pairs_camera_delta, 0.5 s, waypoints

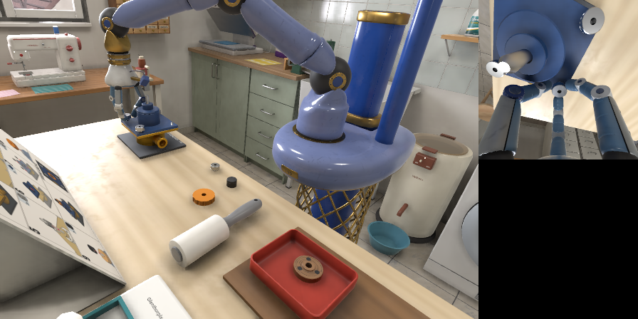R -344 -140 881, -6 88 48, -86 20 -48, 25, tips 0 -20 146, 18 11 147, -17 10 147. Base. Camera 410, 6 -88 -48

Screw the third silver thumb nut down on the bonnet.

position x=+0 y=+0 z=+0 grip=+6 thumb thumb_x=+0 thumb_y=-3 thumb_z=+0 index index_x=+2 index_y=+1 index_z=+0 middle middle_x=-4 middle_y=+1 middle_z=+0 | base forward=+0 left=+0 turn_left=+0.0
